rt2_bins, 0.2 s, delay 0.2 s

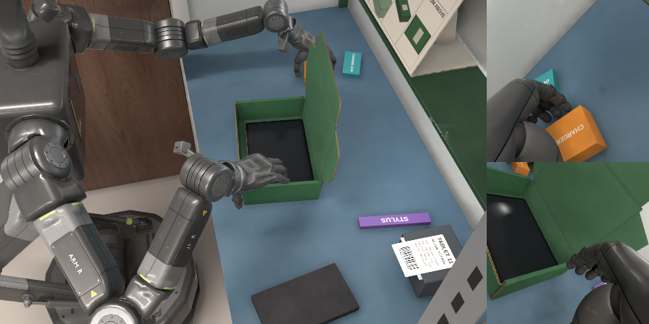R 449 -250 150, 12 8 -99, 84 52 14, 88, tips 15 -5 124, 21 99 126, 4 99 125, -13 99 122, -28 98 106. L 716 214 21, 3 -1 -100, -97 22 -3, 72, tips 15 -3 124, 21 -90 125, 4 -90 125, -13 -91 122, -27 -92 108. Base. Camera 338 -872 1036, 9 62 -78, 98 -19 -4

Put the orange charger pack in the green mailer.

0 128 128 128 128 128 128 19 128 128 128 128 128 128 128 128 128 128 128 128 128 128 128 128 128 128 128 128 128 89 128 125 128 128 131 128 128 131 128 128 131 128 128 131 128 128 128 128
